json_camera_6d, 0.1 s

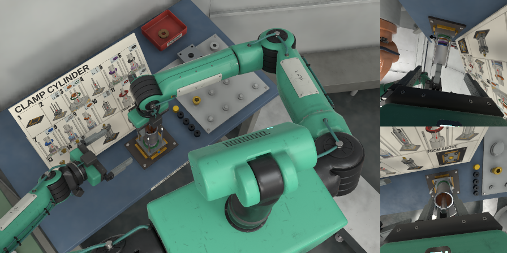R -120 0 1428, -4 42 91, 77 -56 29, 47. L -218 61 1397, 72 -50 49, -67 -68 29, 110. Base. Camera 1436, 4 -42 -91
{"right": {"position": [-0.120, 0.000, 1.428], "rotation": [-0.634, -0.711, 0.306, 0.773, -0.563, 0.294], "gripper": 0.047}, "left": {"position": [-0.218, 0.061, 1.397], "rotation": [-0.189, 0.539, 0.821, -0.673, -0.680, 0.291], "gripper": 0.110}, "base": [0.000, 0.000, 0.000]}

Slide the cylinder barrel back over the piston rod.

{"right": {"position": [-0.121, 0.000, 1.430], "rotation": [-0.634, -0.711, 0.306, 0.773, -0.563, 0.294], "gripper": 0.039}, "left": {"position": [-0.218, 0.061, 1.397], "rotation": [-0.189, 0.539, 0.821, -0.673, -0.680, 0.291], "gripper": 0.110}, "base": [0.000, 0.000, 0.000]}
